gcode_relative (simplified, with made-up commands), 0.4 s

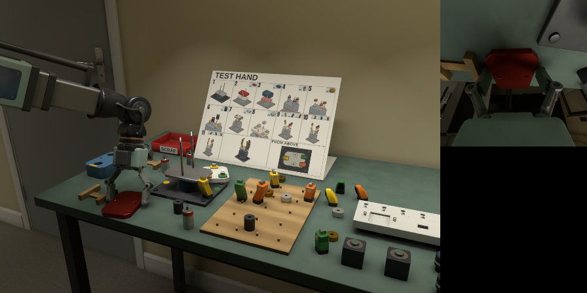R 439 -242 11, -34 -8 -94, 24 -97 0, 84. Base. Camera -176 -850 456, 82 45 -35, 47 -88 -2

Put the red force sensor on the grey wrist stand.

G91 G1 X0.0 Y0.0 Z0.0 A0.0 B0.0 C0.0 S44.0
